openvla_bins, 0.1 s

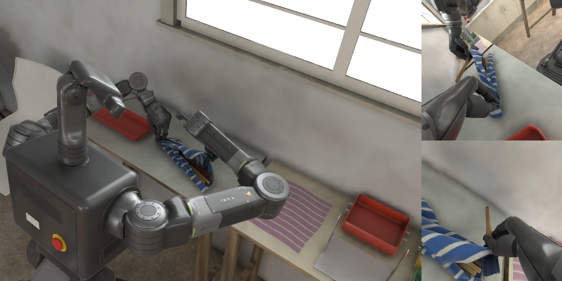R 8 59 1331, -10 78 62, 70 -39 60, 0, tips 33 55 118, 17 61 125, 4 36 116, -10 43 56, -22 42 51. L -202 -14 1463, -1 79 61, -75 -41 52, 0, tips 13 -44 124, 25 -50 126, 7 -54 127, -10 -43 56, -22 -42 51. Base. Camera 1757, 7 -77 -64

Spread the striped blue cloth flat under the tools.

128 128 129 128 131 130 0 128 128 128 128 128 128 128 128 128 128 128 128 128 128 128 127 128 127 128 128 128 0 128 128 128 128 128 128 128 128 128 128 128 128 128 128 128 128 128 128
